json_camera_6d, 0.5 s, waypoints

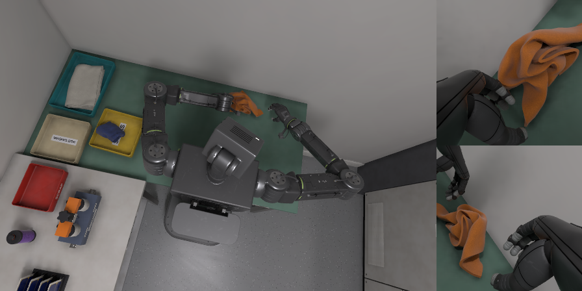R 271 -160 1262, -34 -8 94, -32 -93 -19, 35, tips 13 15 104, 18 63 105, 3 63 105, -11 64 103, -23 65 92. L 45 -202 1294, -14 35 93, -34 86 -38, 35, tips 13 -16 105, 18 -63 105, 4 -63 106, -11 -63 102, -23 -66 92. Base. Camera 1213, 11 -30 -95
{"right": {"position": [0.271, -0.160, 1.262], "rotation": [-0.885, 0.364, -0.290, -0.319, -0.928, -0.190], "gripper": 0.035, "thumb": [0.013, 0.015, 0.104], "index": [0.018, 0.063, 0.105], "middle": [0.003, 0.063, 0.105], "ring": [-0.011, 0.064, 0.103], "little": [-0.023, 0.065, 0.092]}, "left": {"position": [0.045, -0.202, 1.294], "rotation": [0.929, 0.371, -0.006, -0.345, 0.859, -0.379], "gripper": 0.035, "thumb": [0.013, -0.016, 0.105], "index": [0.018, -0.063, 0.105], "middle": [0.004, -0.063, 0.106], "ring": [-0.011, -0.063, 0.102], "little": [-0.023, -0.066, 0.092]}, "base": [0.000, 0.000, 0.000]}

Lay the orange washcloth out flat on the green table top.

{"right": {"position": [0.269, -0.161, 1.261], "rotation": [-0.885, 0.363, -0.292, -0.318, -0.929, -0.191], "gripper": 0.036, "thumb": [0.013, 0.015, 0.104], "index": [0.018, 0.062, 0.105], "middle": [0.004, 0.063, 0.105], "ring": [-0.011, 0.065, 0.103], "little": [-0.023, 0.065, 0.092]}, "left": {"position": [0.037, -0.191, 1.328], "rotation": [0.936, 0.352, -0.002, -0.327, 0.868, -0.373], "gripper": 0.035, "thumb": [0.013, -0.015, 0.105], "index": [0.018, -0.063, 0.105], "middle": [0.004, -0.063, 0.106], "ring": [-0.011, -0.063, 0.102], "little": [-0.023, -0.065, 0.092]}, "base": [0.000, 0.000, 0.000]}
